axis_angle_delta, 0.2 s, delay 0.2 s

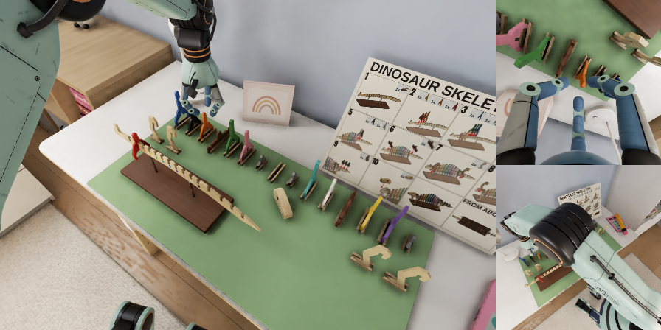R 597 26 121, 0 0 -100, 32 95 0, 33, tips 0 -24 146, 21 13 147, -22 13 146. Base. Camera 69 -253 600, 60 18 -78, 29 -96 0

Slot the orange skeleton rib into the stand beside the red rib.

position: 0.1 0.4 -2.5; gripper: 2.2; thumb: 0.0 0.4 -0.1; index: -0.6 -0.3 -0.2; middle: 0.5 -0.3 -0.2
base: 0.0 0.0 0.0
